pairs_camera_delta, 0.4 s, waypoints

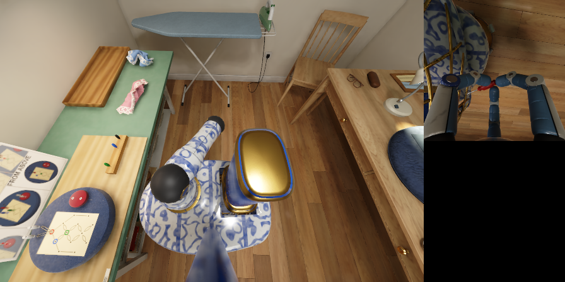R -122 192 1154, 0 46 89, 42 -81 42, 12, tips 0 -15 133, 11 5 132, -13 7 133. Base. Head -92 63. Camera 1524, 0 -45 -89

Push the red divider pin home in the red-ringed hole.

position x=-17 y=-151 z=-17 rotation rx=+0.3 ry=-2.8 rz=-5.1 grip=-12 thumb thumb_x=+0 thumb_y=+2 thumb_z=-2 index index_x=+0 index_y=+0 index_z=+0 middle middle_x=+2 middle_y=-3 middle_z=-2 | base forward=+0 left=+0 turn_left=+0.0
